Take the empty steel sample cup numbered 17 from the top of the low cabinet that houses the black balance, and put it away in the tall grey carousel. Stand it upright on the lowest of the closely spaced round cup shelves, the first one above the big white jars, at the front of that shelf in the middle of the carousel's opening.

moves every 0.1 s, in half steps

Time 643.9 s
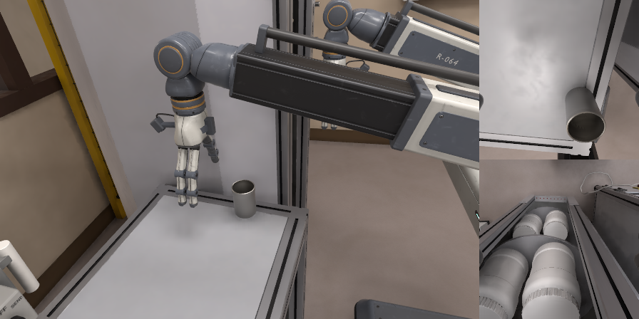C533 R559591439500600500472500404126t500425646i512574647m488574647e582539432 L477591374500600500528500596126t500575645i512426647m488426647e501536368

R503498499 L503498499t500499500i500501500m500501500
R499502502 L503496497501502503500t500491500i500509500m500509500
R494512506 L504496493504504506500t500488500i500512500m500512500
R490520511500502500500 L506494487508506509500t500489500i500511500m500511500
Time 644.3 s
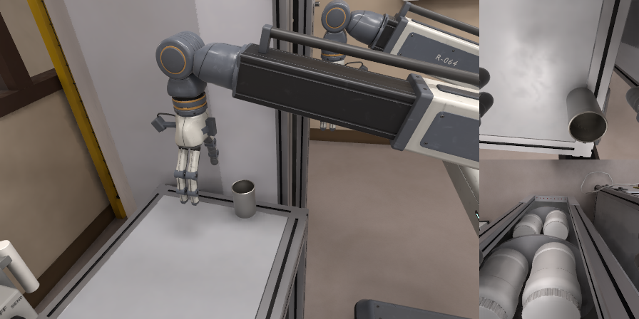C533 R559592440500600500472500404126t500425646i512574647m488574647e581540433 L478591374498600501530499596115t500567646i512435647m488435647e502536367

R490526511 L507496486511506510500t500492500i500510500m500510500
R492532512500502500500 L510496484513508513500t500494500i500504500m500504500
R492536512500502500500 L510496482512510515500t500495500i500504500m500504500
R491540514500504500500 L513494481514510515500t500501500i500503500m500503500
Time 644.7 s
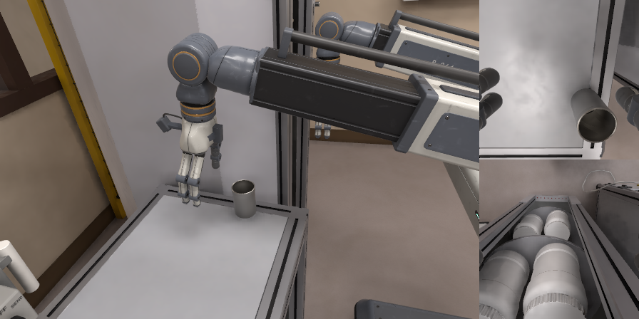C533 R556599442501600500470500405126t500425646i512574647m488574647e579545435 L479591371489599510536494593097t500557646i512443647m488443647e508536360

R493544514 L513494481516510516500t500490502i500513501m500513501
R493548514501504503500 L513496479515510518500t500500499i500501500m500501500
R493550514501504503500 L515500480517512518500t500488500i500509500m500509500
R495554515 L518500479517514518500t500503498i500495499m500495499
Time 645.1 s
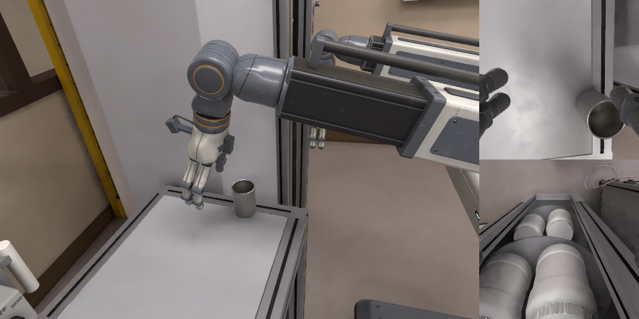C533 R554610445500600500467500405126t500425646i512574647m488574647e578552437 L481590367479595523544489589082t500551646i512451647m488451647e517538351

R495556515500504500500 L520500479518514521500t500504499
R497560516500504500500 L520502479518514521500
R499562515500504500500 L521504482520514522500
R504564514500504500500 L521506482520514522500
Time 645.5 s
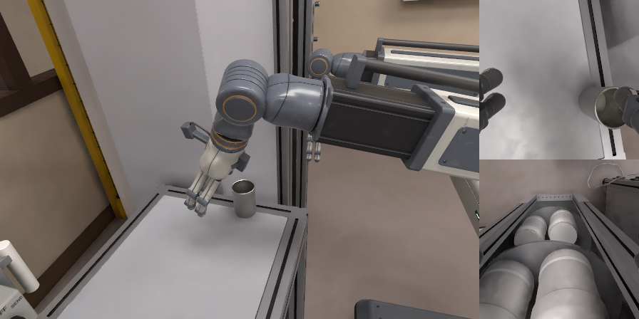C533 R553622449501600500465500406126t500425646i512574647m488574647e577562440 L485591364468587537554485582094t500556645i512445647m488445647e527543340

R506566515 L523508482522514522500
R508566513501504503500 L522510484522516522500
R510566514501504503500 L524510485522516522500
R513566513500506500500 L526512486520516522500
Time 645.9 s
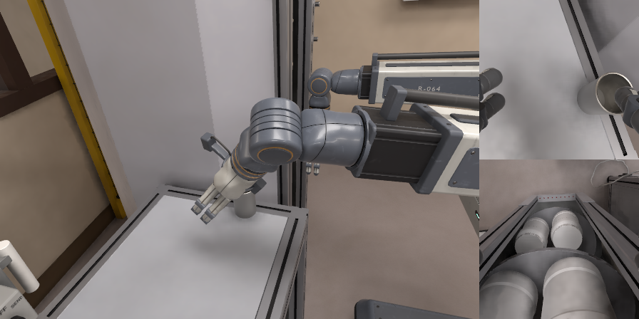C533 R555634451500600500463500407126t500425646i512574647m488574647e578572442 L488593361462577551564482575094t500556645i512445647m488445647e536551330

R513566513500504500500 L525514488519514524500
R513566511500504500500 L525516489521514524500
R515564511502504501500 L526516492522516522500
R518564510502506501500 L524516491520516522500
